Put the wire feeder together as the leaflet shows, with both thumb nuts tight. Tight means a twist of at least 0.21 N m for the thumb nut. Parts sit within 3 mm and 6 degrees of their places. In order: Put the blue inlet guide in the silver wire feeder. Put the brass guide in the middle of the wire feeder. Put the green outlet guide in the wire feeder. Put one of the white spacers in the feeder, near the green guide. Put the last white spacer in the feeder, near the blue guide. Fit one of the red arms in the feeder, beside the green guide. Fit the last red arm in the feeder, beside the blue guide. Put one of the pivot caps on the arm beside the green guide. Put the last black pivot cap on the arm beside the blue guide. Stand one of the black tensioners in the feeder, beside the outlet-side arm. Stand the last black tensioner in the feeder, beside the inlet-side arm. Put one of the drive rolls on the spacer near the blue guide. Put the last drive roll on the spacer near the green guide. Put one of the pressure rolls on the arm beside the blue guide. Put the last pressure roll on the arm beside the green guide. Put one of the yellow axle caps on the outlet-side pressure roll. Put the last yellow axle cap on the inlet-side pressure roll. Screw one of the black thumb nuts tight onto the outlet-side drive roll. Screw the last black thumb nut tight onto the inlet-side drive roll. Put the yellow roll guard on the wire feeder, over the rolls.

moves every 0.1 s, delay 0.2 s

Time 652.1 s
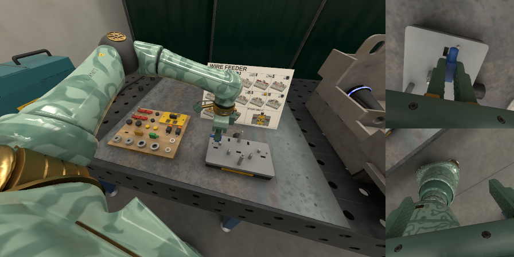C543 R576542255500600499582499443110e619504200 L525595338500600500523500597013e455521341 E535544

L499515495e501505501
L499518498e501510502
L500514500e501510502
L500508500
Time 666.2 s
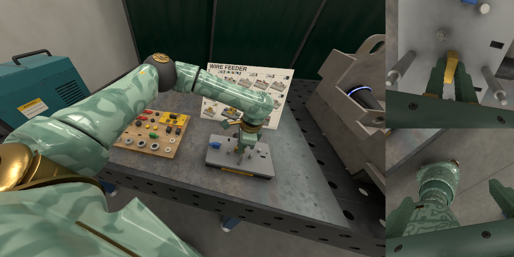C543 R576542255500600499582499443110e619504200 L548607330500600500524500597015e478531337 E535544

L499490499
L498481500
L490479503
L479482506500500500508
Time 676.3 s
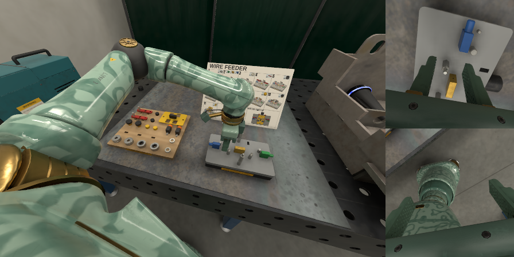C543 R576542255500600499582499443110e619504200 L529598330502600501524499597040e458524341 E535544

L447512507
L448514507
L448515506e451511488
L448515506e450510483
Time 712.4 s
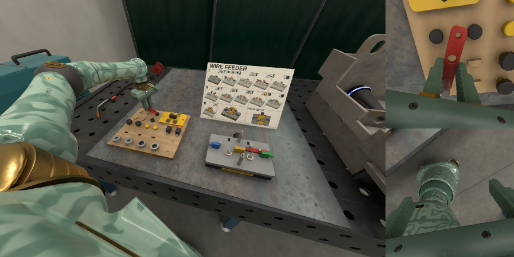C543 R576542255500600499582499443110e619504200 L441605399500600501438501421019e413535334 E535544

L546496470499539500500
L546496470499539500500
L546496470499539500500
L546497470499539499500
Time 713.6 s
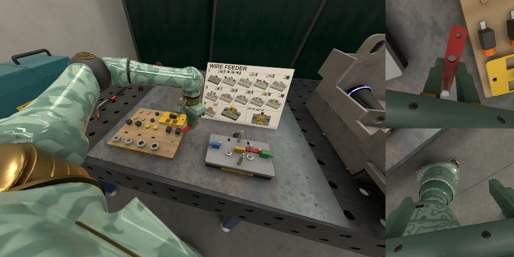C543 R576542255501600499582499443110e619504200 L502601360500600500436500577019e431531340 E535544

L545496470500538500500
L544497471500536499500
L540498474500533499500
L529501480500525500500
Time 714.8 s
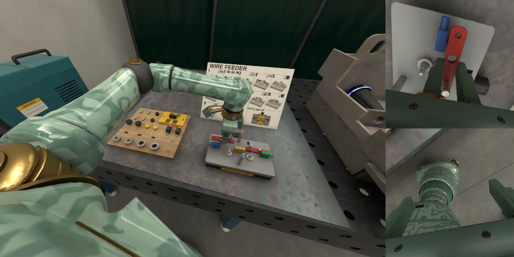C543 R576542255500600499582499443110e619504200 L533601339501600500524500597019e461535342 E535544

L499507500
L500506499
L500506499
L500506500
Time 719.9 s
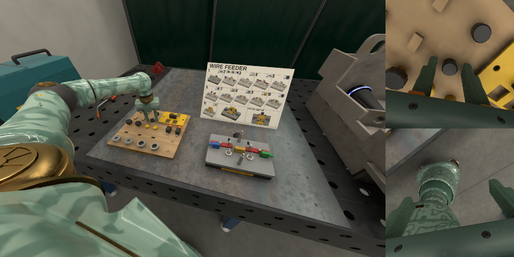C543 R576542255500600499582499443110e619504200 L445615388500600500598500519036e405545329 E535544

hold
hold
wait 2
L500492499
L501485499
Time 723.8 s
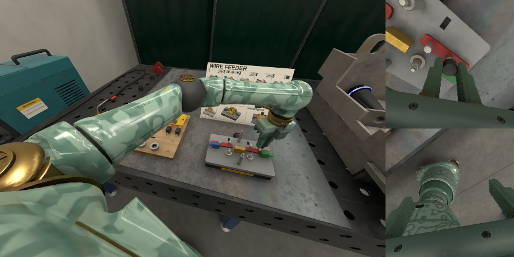C543 R576541255500600499582499443110e619504200 L569599330500600500598500520021e496540327 E535544

L500508500
L500508499
L499508500
L500510500
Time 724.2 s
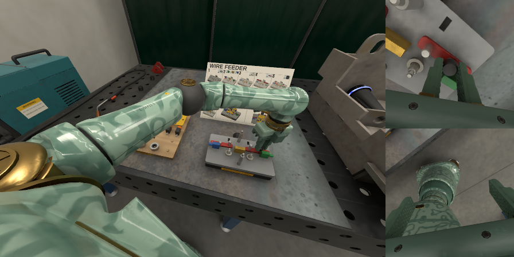C543 R576541255500600499582499443110e619504200 L569604330500600500598500520021e496543327 E535544

L500510500
L500510500
hold
L500505500
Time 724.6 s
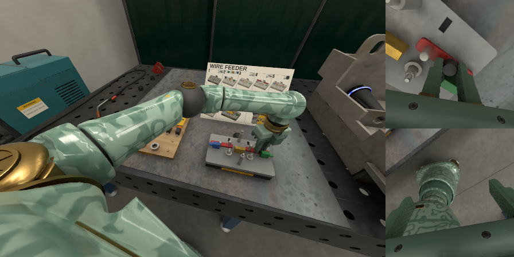C543 R576541255501600500582499443110e619504200 L569606330501600501598499520021e497545327 E535544

L500501500
L500498500
L500496500
L500495500
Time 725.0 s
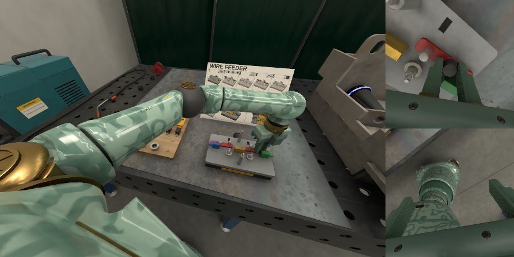C543 R576541255500600499582499443110e619504200 L569607330500600500598500520021e496545327 E535544

hold
hold
L500497500500500500510
L500499500500500500507e502496499
L499502499
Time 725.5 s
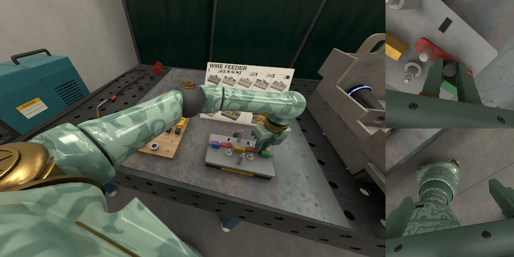C543 R576541255500600499582499443110e619504199 L569606330500600500598500520021e496545327 E535544

L499500500
L499492500
L499482500
L493476504
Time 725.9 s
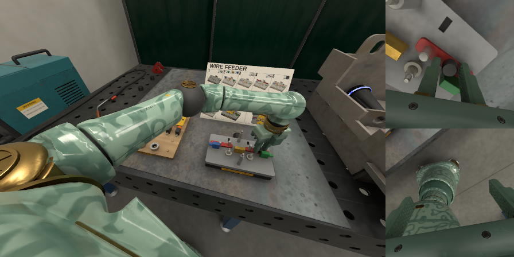C543 R576542255500600499582499443110e619504200 L569607330500600500598500520028e496544327 E535544

L484474509500500500508
L471474517
L460477523
L455482526
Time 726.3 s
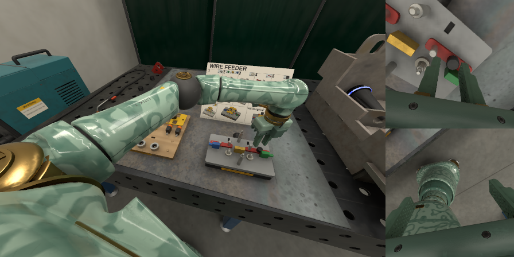C543 R576542255500600499582499443110e619504200 L567599332500600500598500520028e492539330 E535544

L453488527
L452497528
L451504529
L451508528
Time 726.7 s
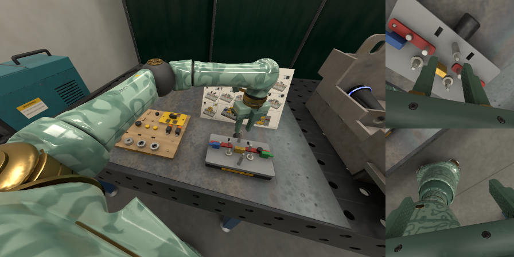C543 R576542255500600499582499443110e619504200 L547589343501600500598499520036e474534339 E535544

L451509528
L452508528e458504502
L452509528
L452509528
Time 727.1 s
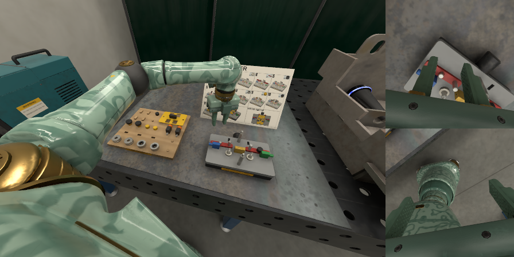C543 R576542255500600499582499443110e619504200 L529592354501600500598499520036e454537343 E535544

L452508527
L452508527
L453508528
L453509528
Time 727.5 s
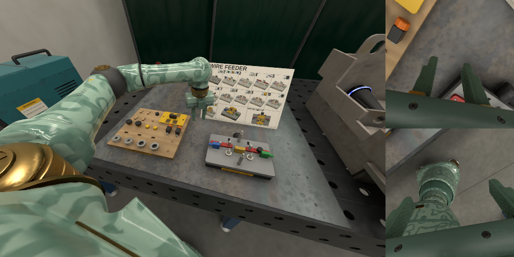C543 R576542255500600499582499443110e619504200 L508596367501600500598499520036e437540342 E535544

L453508528
L452509527
L452508527
L452508528
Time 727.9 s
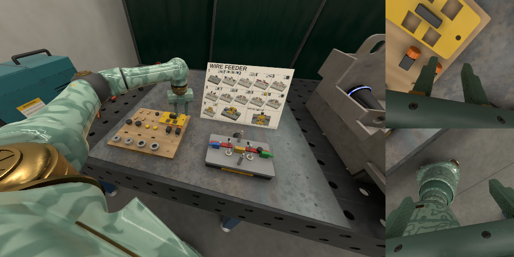C543 R576542255500600499582499443110e619504200 L484600381501600500598499520036e425543339 E535544

L453509528e491502496
L456513526e495502498
L460516523
L470514518
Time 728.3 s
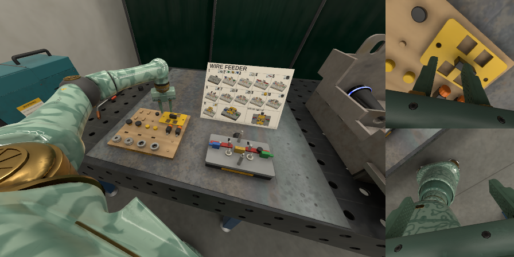C543 R576542255500600499582499443110e619504200 L463604394501600500598499520036e419544336 E535544

L481509512
L491505505
L497501501
L500499500
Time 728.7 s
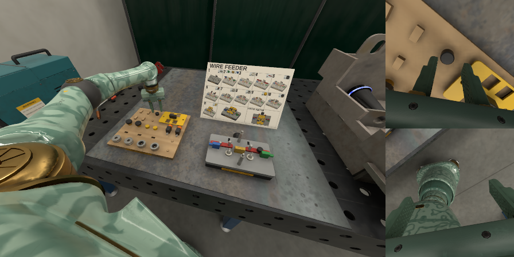C543 R576541255500600499582499443110e619504199 L449610402500600500598500520036e419546336 E535544

hold
hold
hold
L500504500
L500509500
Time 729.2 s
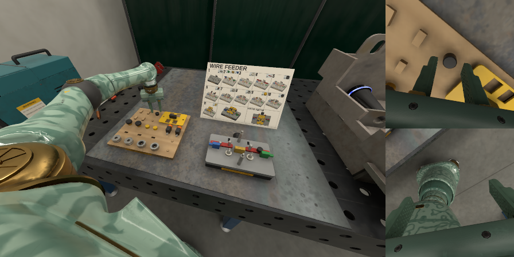C543 R576541255500600499582499443110e619504200 L448610403500600501598500520036e419546336 E535544

L500511500
L500510500
L500505500
L500501499
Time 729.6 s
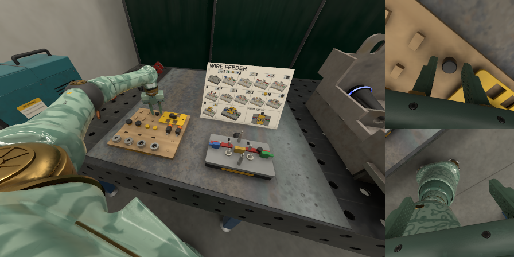C543 R576541255500600499582499443110e619504200 L449614403500600501598500520036e420548336 E535544

hold
L500500500500500500476
L500500500
hold
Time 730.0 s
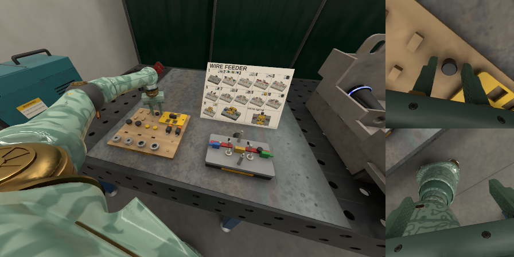C543 R576541255500600499582499443110e619504200 L449615403500600501598500520036e420548336 E535544

hold
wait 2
L500492500
L501485499
L506481494500502500500
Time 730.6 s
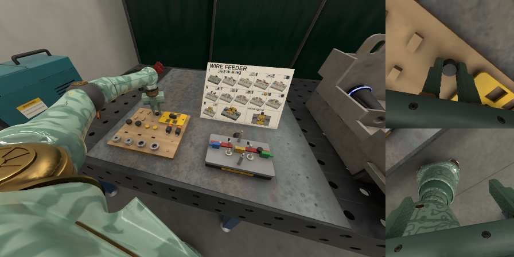C543 R576541255500600499582499443110e619504200 L449615403500600500598500520021e420549336 E535544

L513479489500505500500
L525482480499508500500
L536487472499511500500
L542491468499513500500e500495500
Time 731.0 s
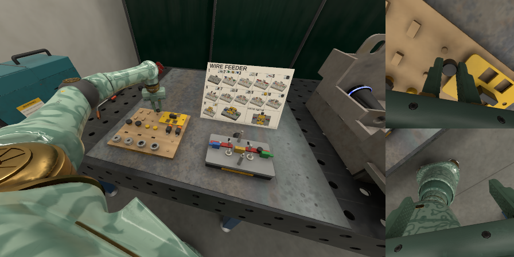C543 R576541255500600499582499443110e619504200 L453607399500600501599500515021e418546336 E535544

L544493466499513500500e504495502
L544495466499513500500e508497504
L543496466499514500500
L544496466499514500500
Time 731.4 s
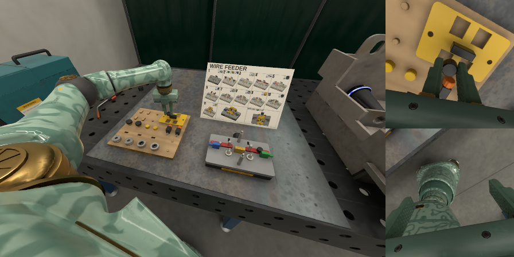C543 R576542255500600499582499443110e619504200 L471603385500600501600500496021e417544336 E535544

L544496466500513499500
L544496466500513499500
L543496467499513500500
L543496467499514500500
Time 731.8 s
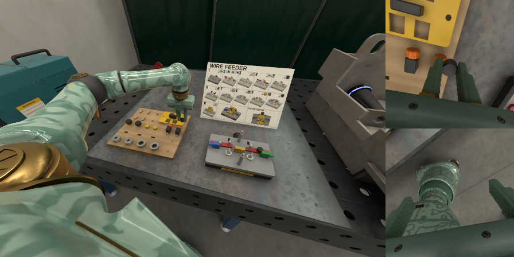C543 R576541255500600499582499443110e619504200 L488601372500600501598500478021e423543338 E535544

L544496466500514500500
L543496466500513500500
L543496466500513499500
L541497468500513499500e536496502
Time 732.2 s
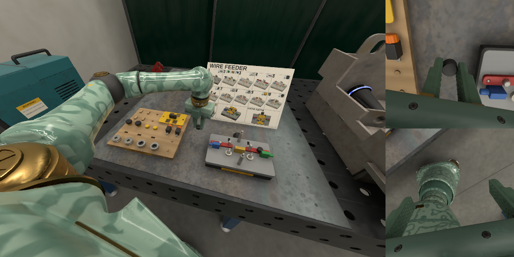C543 R576541255501600499582499443110e619504200 L507600357500600500591500458021e436544341 E535544

L538497471500511499500
L529500478500508499500
L518504486500506500500
L508504493
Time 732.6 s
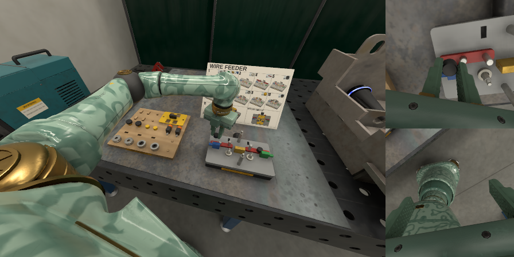C543 R576542255501600499582499443110e619504200 L527599342501600500580500440021e452543343 E535544

hold
hold
hold
L500505500
L500510501499500499500
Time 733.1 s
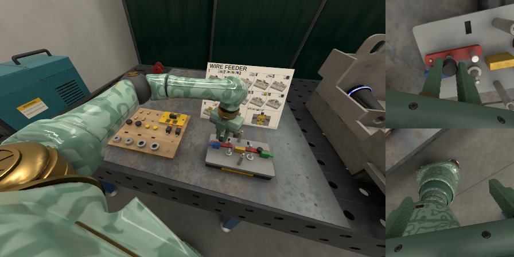C543 R576542255500600499582499443110e619504200 L530600340500600500578500437021e457544342 E535544

L500510501
L499508500
L500507500
L500508500
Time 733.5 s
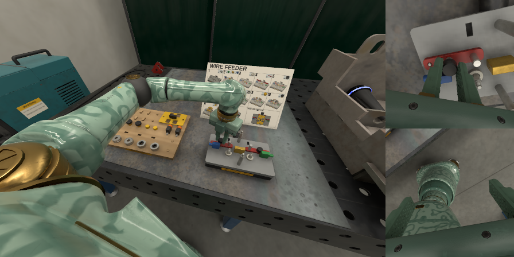C543 R576542255500600499582499443110e619504200 L530604340501600499578499437021e457546342 E535544

L500510499
L500510499
L500510499
hold
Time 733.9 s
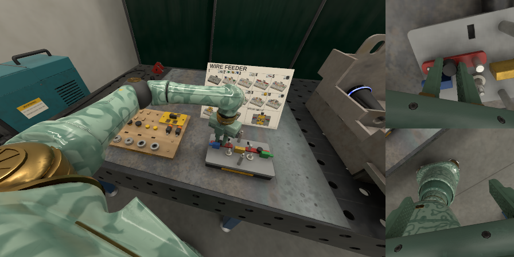C543 R576542255500600499582499443110e619504200 L530606340501600500578499437021e457548342 E535544

L500505499
L500501499
L500498499
L500496499
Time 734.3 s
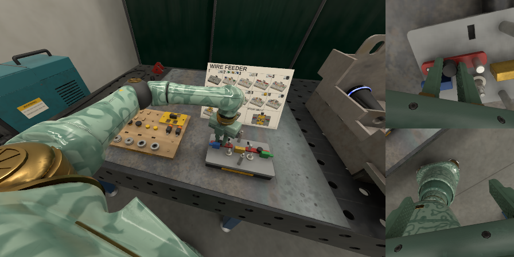C543 R576542255501600499582499443110e619505200 L531607340502600500578499438021e457549342 E535544

L500495499
hold
hold
L500497499500500500510
L500499499500500500507
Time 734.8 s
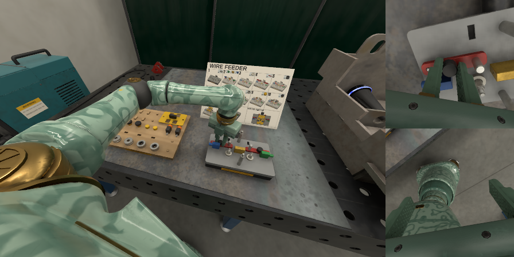C543 R576542255500600499582499443110e619504199 L530607340501600499578499438021e457548342 E535544

L500500499
L499501500
L499493500
L498483500
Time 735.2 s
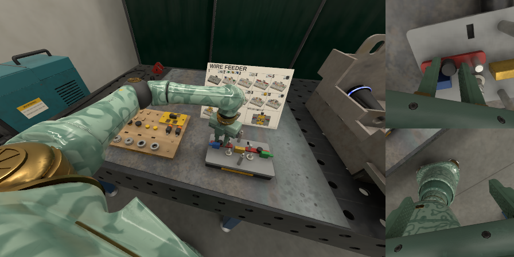C543 R576542255500600499582499443110e619504200 L530607340501600499578499438028e457548342 E535544

L493479502500499500500
L485482506500497500506
L470492513500494501500
L457501520500491501500
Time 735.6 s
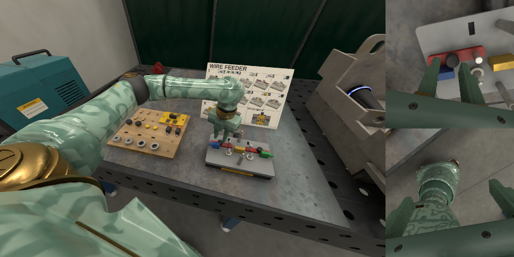C543 R576542255500600499582499443110e619504200 L528600341501600500579499439028e455545343 E535544

L451506522500490500500
L451507522500490500500
L451508522500490501500
L452508522500490501500
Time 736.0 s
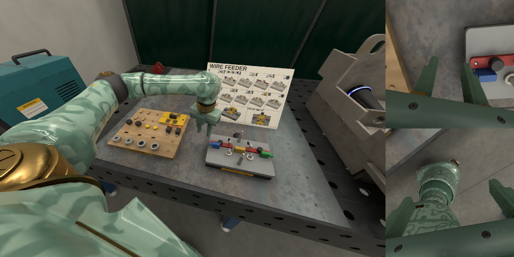C543 R576542255500600499582499443110e619504200 L510600350501600500586499450034e439544342 E535544

L452507522500490501500
L451507522500490501500
L453507521500490500500
L457507519500491500500
